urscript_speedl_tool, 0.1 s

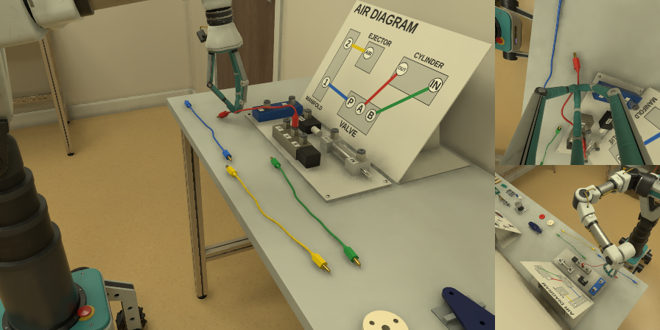R -31 445 990, 15 99 -6, 96 -13 23, 0, tips 0 -3 200, 5 5 200, -7 4 201. Base. Camera 494, 0 52 85, 100 0 0

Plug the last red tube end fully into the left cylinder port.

speedl(in_tool([0.000, 0.000, 0.000, 0.00, 0.00, 0.00]), a=5)
rq_move(225)
set_thumb([0.000, 0.000, 0.000])
set_index([0.000, 0.000, 0.000])
set_middle([0.000, 0.000, 0.000])
set_base([0.000, 0.000, 0.00])
